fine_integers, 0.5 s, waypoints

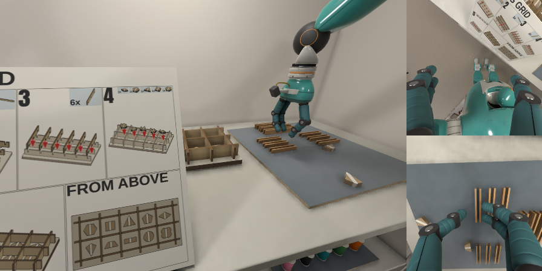R 272 -540 92, 0 0 -100, 87 -49 0, 26, tips 0 -22 146, 12 21 147, -12 20 147. L 338 154 454, 0 0 -100, 0 -100 0, 126, tips 0 75 145, 12 -74 147, -12 -74 147. Base. Head -46 25. Camera 171 -66 263, 63 -65 -42, -72 -70 0
27225,-54001,9222,-27097,-15836,-17,2583,0,-2221,14568,1151,2098,14674,-1152,2047,14703,33841,15402,45410,-31411,2,8,12610,0,7514,14544,1151,-7406,14654,-1151,-7406,14655,0,0,0,-7985,4376

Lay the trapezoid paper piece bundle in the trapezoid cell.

16191,-66877,8068,-26886,-16238,-6,2622,0,-2337,14569,1152,2217,14675,-1152,2103,14700,33834,15395,45421,-31406,4,-1,12610,0,7515,14544,1152,-7405,14655,-1151,-7405,14654,-6,-2,0,-7974,4371
